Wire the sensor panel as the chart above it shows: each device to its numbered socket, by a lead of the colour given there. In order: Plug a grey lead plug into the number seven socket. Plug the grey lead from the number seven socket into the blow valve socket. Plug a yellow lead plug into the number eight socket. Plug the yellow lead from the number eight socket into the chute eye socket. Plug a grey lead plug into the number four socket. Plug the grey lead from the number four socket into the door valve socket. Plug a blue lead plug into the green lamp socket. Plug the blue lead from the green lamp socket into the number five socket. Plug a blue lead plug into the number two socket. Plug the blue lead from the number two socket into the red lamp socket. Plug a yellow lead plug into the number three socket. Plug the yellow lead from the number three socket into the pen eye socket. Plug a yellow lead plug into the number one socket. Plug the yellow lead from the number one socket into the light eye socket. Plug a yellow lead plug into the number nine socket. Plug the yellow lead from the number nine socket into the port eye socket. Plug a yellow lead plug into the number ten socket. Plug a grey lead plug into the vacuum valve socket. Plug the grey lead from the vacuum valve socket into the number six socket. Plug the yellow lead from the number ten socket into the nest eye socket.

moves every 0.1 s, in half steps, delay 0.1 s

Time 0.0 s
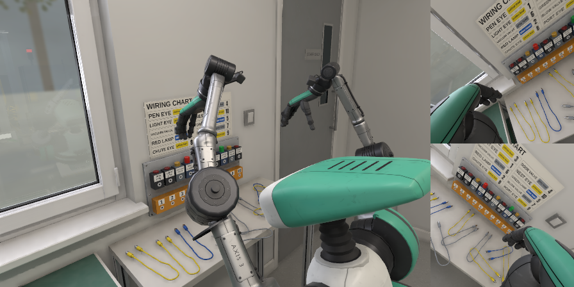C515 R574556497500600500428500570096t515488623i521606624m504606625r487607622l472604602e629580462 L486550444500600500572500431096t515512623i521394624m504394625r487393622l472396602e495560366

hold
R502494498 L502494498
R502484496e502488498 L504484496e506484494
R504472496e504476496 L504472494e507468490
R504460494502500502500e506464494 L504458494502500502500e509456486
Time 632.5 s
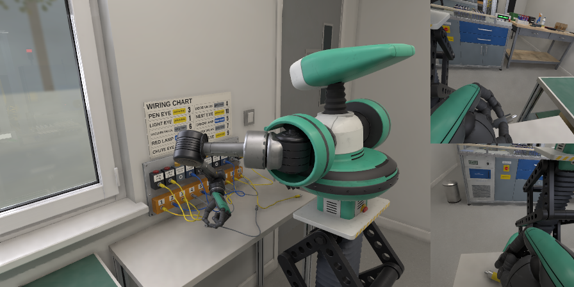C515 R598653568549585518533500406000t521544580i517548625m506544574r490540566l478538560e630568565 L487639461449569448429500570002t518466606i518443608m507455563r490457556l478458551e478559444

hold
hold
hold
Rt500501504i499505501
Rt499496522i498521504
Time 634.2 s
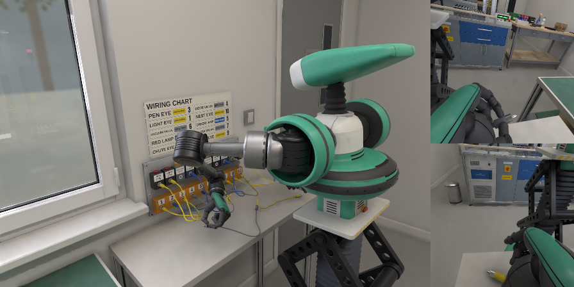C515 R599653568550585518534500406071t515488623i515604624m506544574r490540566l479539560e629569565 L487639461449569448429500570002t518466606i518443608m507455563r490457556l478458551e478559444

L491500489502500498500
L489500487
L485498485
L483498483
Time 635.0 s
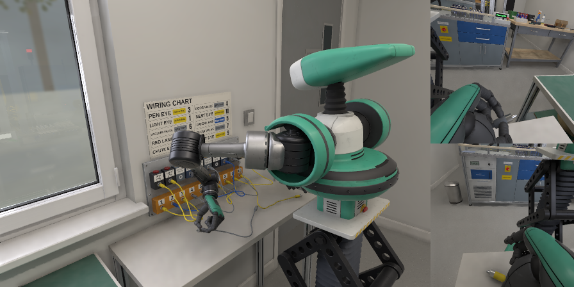C515 R599653568550585518534500406071t515488623i515604624m506544574r490540566l479539560e629569565 L480639455450571450429500570002t518466606i518443608m507455563r490457556l478458551e476557437

L483500485500500498500
L483500485502500498500
L483500483
L483500481
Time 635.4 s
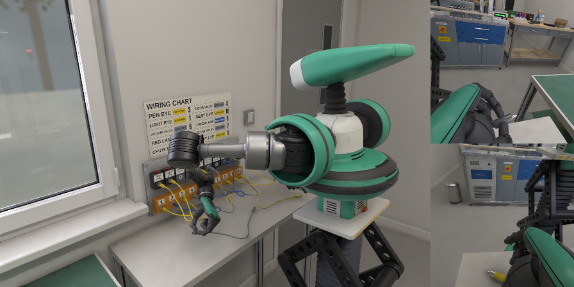C515 R599653568550585518534500406071t515488623i515604624m506544574r490540566l479539560e629569565 L477639452451571450429500570002t518466606i518443608m507455563r490457556l478458551e475557433

L481500483500500498500
L481500485502500498500
L483500485
L483498483500502500500
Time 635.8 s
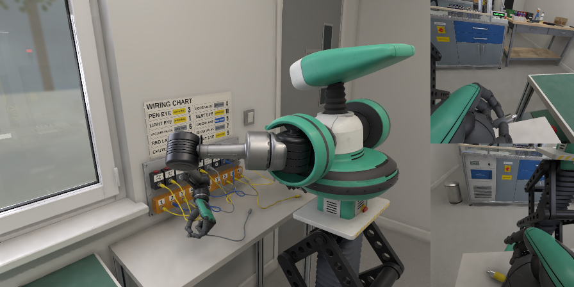C515 R599653568550585518534500406071t515488623i515604624m506544574r490540566l479539560e629569565 L473639448451572451429500570002t518466606i518443608m507455563r490457556l478458551e474556429

L481498481
L483498483500502500500
L483498483
L483498485
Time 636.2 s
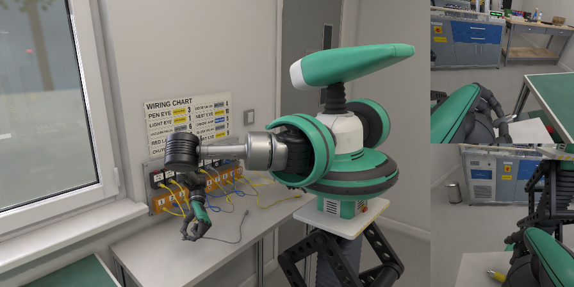C515 R599653568550585518534500406071t515488623i515604624m506544574r490540566l479539560e629569565 L469639444451573452430500571002t518466606i518443608m507455563r490457556l478458551e474556425

L483498485502502498500
L483498485
L483498485
L481498485
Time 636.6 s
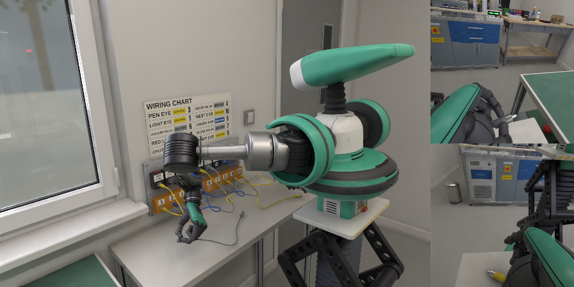C515 R599653568550585518534500406071t515488623i515604624m506544574r490540566l479539560e629569565 L465639441451574453431500572002t518466606i518443608m507455563r490457556l478458551e474555421

L481498485500502500500
L483498485
L483498483
L481498483500502500500
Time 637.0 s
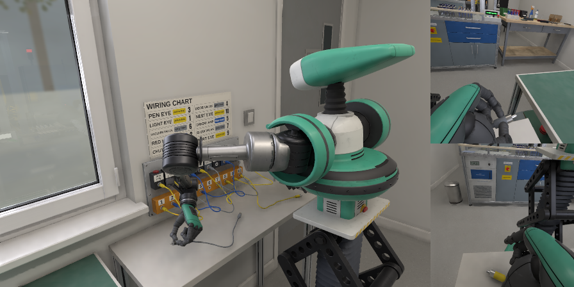C515 R599653568550585518534500406071t515488623i515604624m506544574r490540566l479539560e629569565 L461639438451574453431500573002t518466606i518443608m507455563r490457556l478458551e474555418

L481498483
L483498483
L483498483502502498500
L483498483e501506478
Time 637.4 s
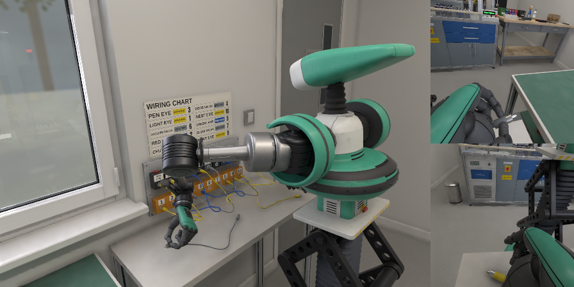C515 R599653568550585518534500406071t515488623i515604624m506544574r490540566l479539560e629569565 L457638434451574454432500573002t518466606i518443608m507455563r490457556l478458551e474554414

Re498496502 L483498485e501508480
L485498487
L488496491
L492500492
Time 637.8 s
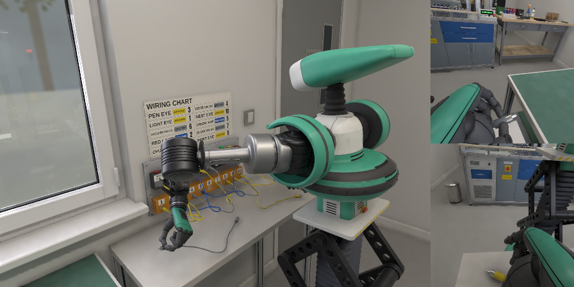C515 R599653568550585518534500406071t515488623i515604624m506544574r490540566l479539560e629568565 L453638431451575455432500574002t518466606i518443608m507455563r490457556l478458551e475555410

L492498496500502500500
L494498498
hold
L500500498t499497498
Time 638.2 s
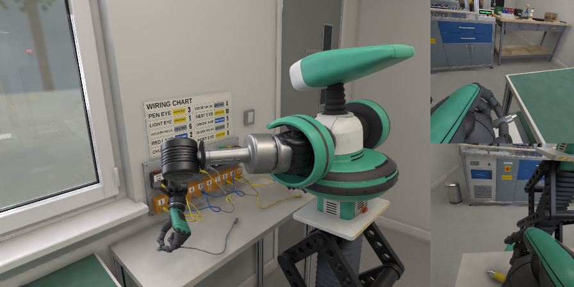C515 R599653568550585518534500406071t515488623i515604624m506544574r490540566l479539560e629568565 L452638430451575455433500574002t518466606i518443608m507455563r490457556l478458551e475555409

hold
hold
hold
hold
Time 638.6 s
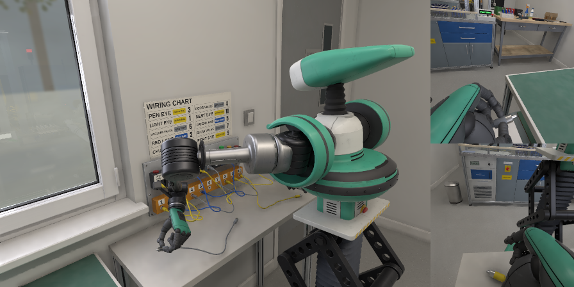C515 R599653568550585518534500406071t515488623i515604624m506544574r490540566l479539560e629568565 L452638430451575455433500574001t518466606i518443608m507455563r490457556l478458551e475555409

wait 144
L500494502500502500500
L502490504500504498500
L504484506502506498500
L504480508502508498500
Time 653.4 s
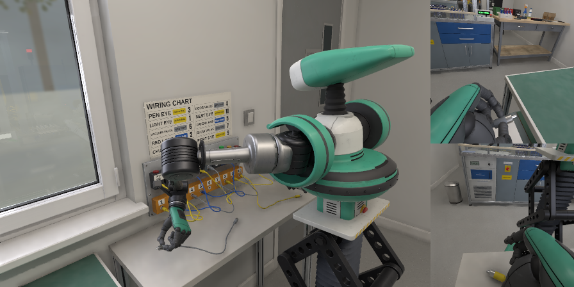C515 R599653568550585518534500406071t515488623i515604624m506544574r490540566l479539560e629568565 L452637431450575457435501576001t518466606i518443608m507455563r490457556l478458551e475555409

L503474512502510498500
L505468514500512498500
L507464516500516498500
L507462516502518496500
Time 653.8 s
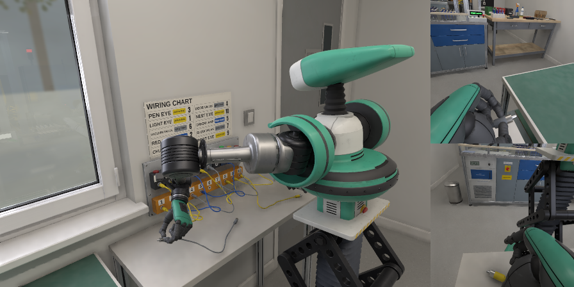C515 R599653568550585518534500406071t515488623i515604624m506544574r490540566l479539560e629568565 L453631434448576462441501581001t518466606i518443608m507455563r490457556l478458551e475553407

L505460518502518496500
L505462520502518496500
L507466522502518496500
L507468524502518496500
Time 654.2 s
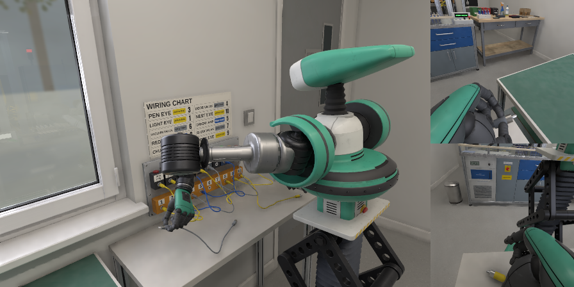C515 R599653568550585518534500406071t515488623i515604624m506544574r490540566l479539560e629568565 L454623438446579471453500588001t518466606i518443608m507455563r490457556l478458551e476551404

L509470525502518496500e502480506
L509472525502518496500e502476508
L509474527502518496500
L509478527500518496500
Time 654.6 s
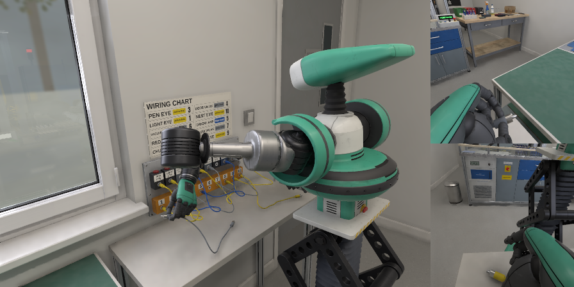C515 R599653568550585518534500406071t515488623i515604624m506544574r490540566l479539560e629568565 L456617444445581480465500594001t518466606i518443608m507455563r490457556l478458551e477547404

L508478531502518496500
L508480533502520496500
L510478533502520496500
L512478535502520498500
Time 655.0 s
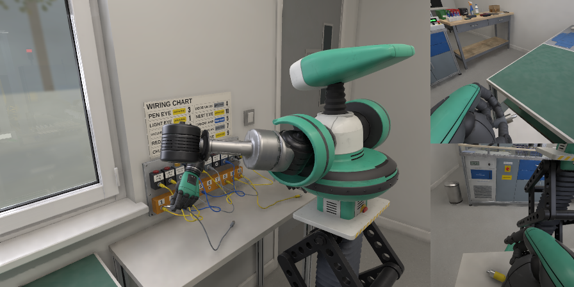C515 R599653568550585518534500406071t515488623i515604624m506544574r490540566l479539560e629568565 L457612451445583489479499598001t518466606i518443608m507455563r490457556l478458551e477544406

L512480537502520498500
L512480537502518496500
L512482537502518496500
L514484539504520496500e503480520
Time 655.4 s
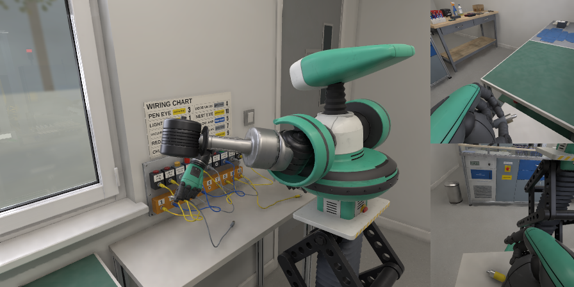C515 R599653568550585518534500406071t515488623i515604624m506544574r490540566l479539560e629568565 L460608459446584498493498600001t518466606i518443608m507455563r490457556l478458551e476542410

L514484541504520496500e503480522
L514486541502520496500
L512488541502520496500
L510492539502520496500
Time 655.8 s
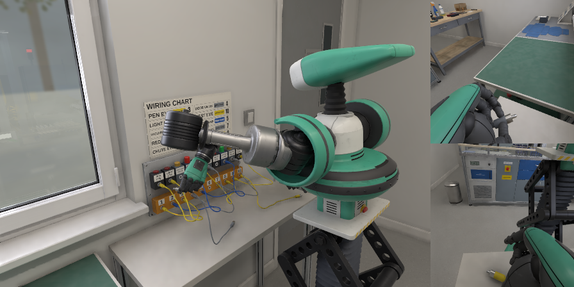C515 R599653568550585518534500406071t515488623i515604624m506544574r490540566l479539560e629568565 L463605469449585507508496600001t517466606i518443608m507455563r490457556l478458551e477538414

L510492539502520496500
L510492539502520496500
L508496539504520496500
L506498538504518496500
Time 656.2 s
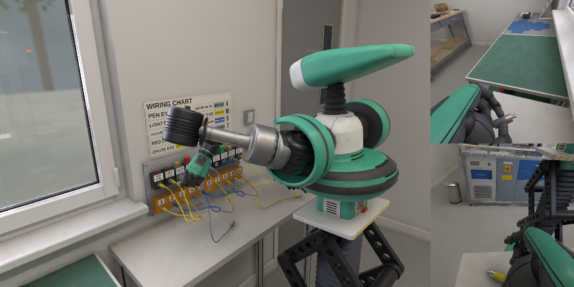C515 R599653568550585518534500406071t515488623i515604624m506544574r490540566l479539560e629568565 L465604477453587516523494597001t517466606i518443608m507455563r490457556l478458551e477536419

L506500538502518496500
L506502540500518496500
L506500542500518496500
L506500544500516496500
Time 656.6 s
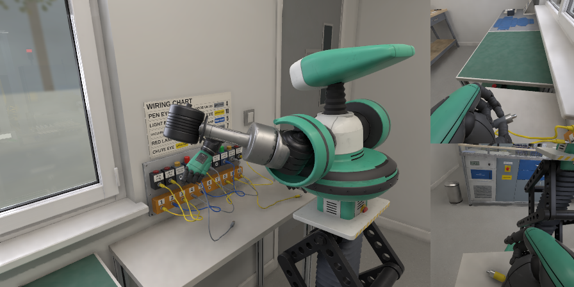C515 R599653568550585518534500406071t515488623i515604624m506544574r490540566l479539560e629568565 L466604486458588523535492593001t517466606i518443608m507455563r490457556l478458551e477535423

L504502544502516496500
L503504546502518496500
L503506546500518496500
L504506544500516496500
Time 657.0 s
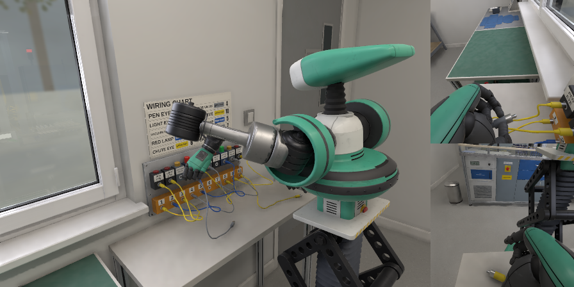C515 R599653568550585518534500406071t515488623i515604624m506544574r490540566l479539560e629568565 L467605497464589529547491588001t517466606i518443608m507455563r490457556l478458551e478535429

L500508544500516496500
L500508544500518496500
L498508540502518494500
L494508538502516494500t500497499i501506496e503498514
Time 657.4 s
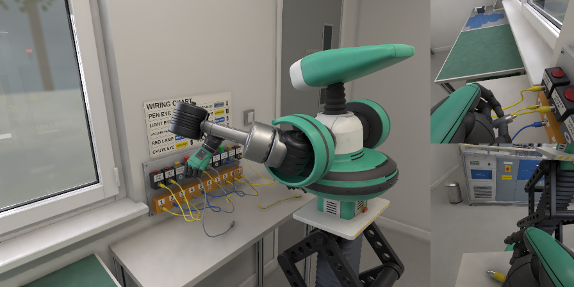C515 R599653568550585518534500406071t515488623i515604624m506544574r490540566l479539560e629568565 L468607507471590532557489582001t517466606i518443608m507455563r490457556l478458551e479536435

L492510534502516496500t500498499i501505497
L492510532500518496500t500497499
L490514528500516496500
L488516527500512496500
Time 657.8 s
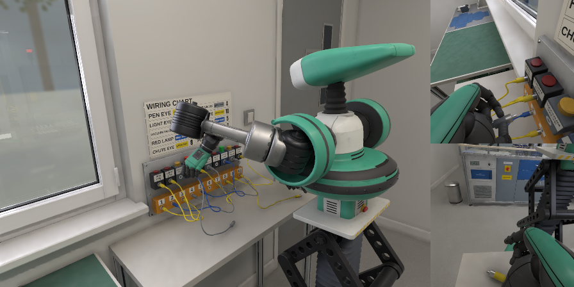C515 R599653568550585518534500406071t515488623i515604624m506544574r490540566l479539560e629568565 L466609514478591536566487574002t517466606i518443608m507455563r490457556l478458551e479536438

L489524523498506496500
L489532521496504498500
L489532519496504498500
L489528517
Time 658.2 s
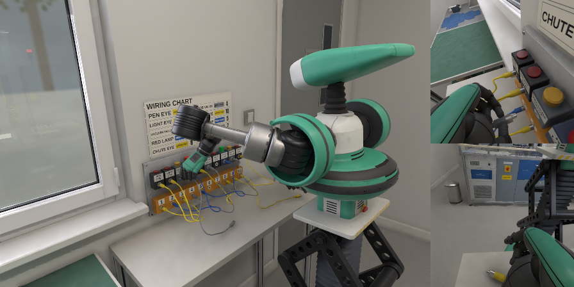C515 R599653568550585518534500406071t515488623i515604624m506544574r490540566l479539560e629568565 L464615519482592535569486571002t517466606i518443608m507455563r490457556l478458551e480539442

L489518513
L489510511
L489504509500500500500
L492502508
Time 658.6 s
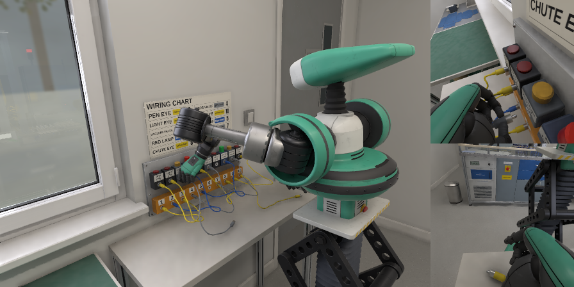C515 R599653568550585518534500406071t515488623i515604624m506544574r490540566l479539560e629568565 L461619522483592535570486571002t517466606i518443608m507455563r490457556l478458551e480541445

hold
hold
L500498500
hold
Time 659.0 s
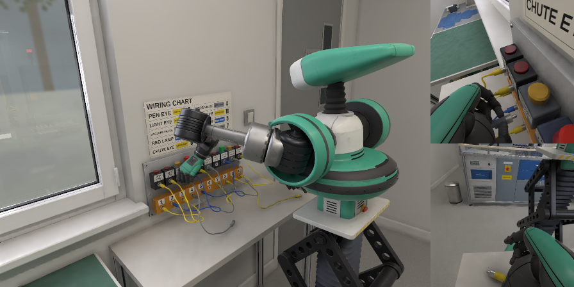C515 R599653568550585518534500406071t515488623i515604624m506544574r490540566l479539560e629568565 L461619523483592534570486571002t517466606i518443608m507455563r490457556l478458551e480542446

hold
hold
hold
hold
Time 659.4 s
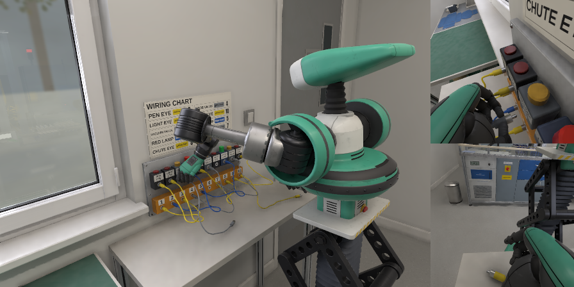C515 R599653568550585518534500406071t515488623i515604624m506544574r490540566l479539560e629568565 L460619523483592534570486571002t517466606i518443608m507455563r490457556l478458551e480542446

hold
hold
hold
hold
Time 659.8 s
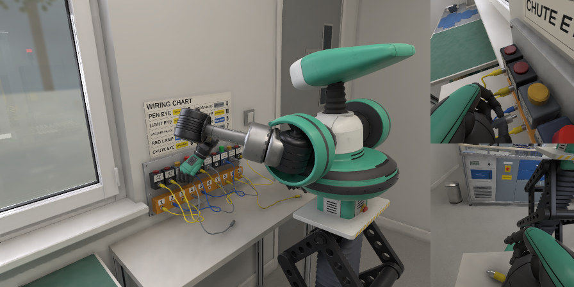C515 R599653568550585518534500406071t515488623i515604624m506544574r490540566l479539560e629568565 L460619523483592534570486571002t517466606i518443608m507455563r490457556l478458551e480542446

hold
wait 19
L500500500
L498500500
L498500502
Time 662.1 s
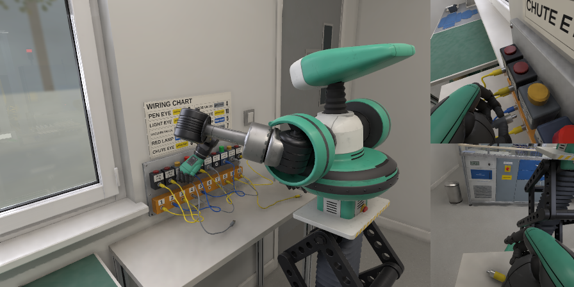C515 R599653568550585518534500406071t515488623i515604624m506544574r490540566l479539560e629568565 L460619523483592534570486571002t517466606i518443608m507455563r490457556l478458551e480542446

L498500502498500498500
L500498504
L500498504
L498498504500502500500
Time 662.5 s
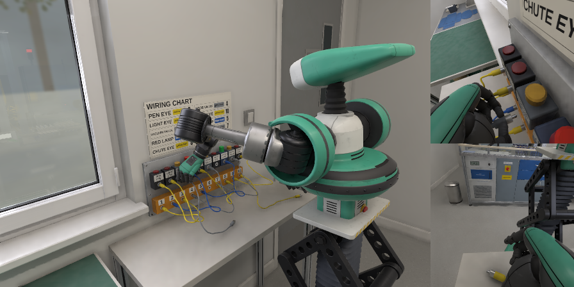C515 R599653568550585518534500406071t515488623i515604624m506544574r490540566l479539560e629568565 L460619524484593534570486571002t517466606i518443608m507455563r490457556l478458551e481542447

L496500504498502498500
L496498504
L496498504
L496498504500502500500
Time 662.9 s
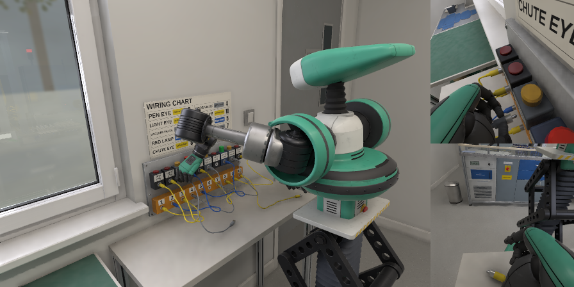C515 R599653568550585518534500406071t515488623i515604624m506544574r490540566l479539560e629568565 L459619525485593533570486570002t517466606i518443608m507455563r490457556l478458551e481542448

L496500504
L496500504
L498500504
L498500504
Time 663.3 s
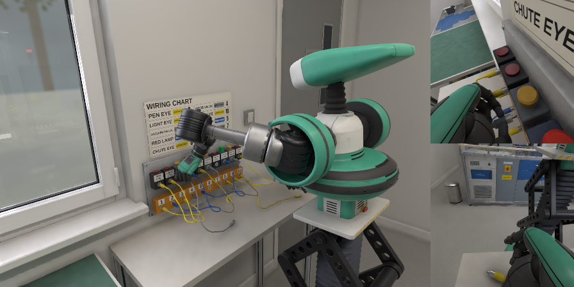C515 R599653568550585518534500406071t515488623i515604624m506544574r490540566l479539560e629568565 L458619526485593533571486570002t517466606i518443608m507455563r490457556l478458551e481543448

L498498504
L498498504
hold
L498500502t501496498
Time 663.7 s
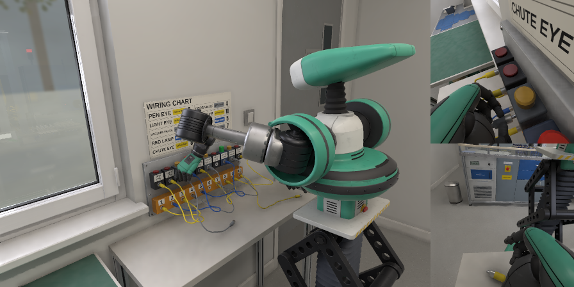C515 R599653568550585518534500406071t515488623i515604624m506544574r490540566l479539560e629568565 L458619526485593533571486570002t517466606i518443608m507455563r490457556l478458551e481543449

L498500502t501495498i501506497
Lt501496498i501505497
L500500500t501495497i501506496
Lt501494497i501507496
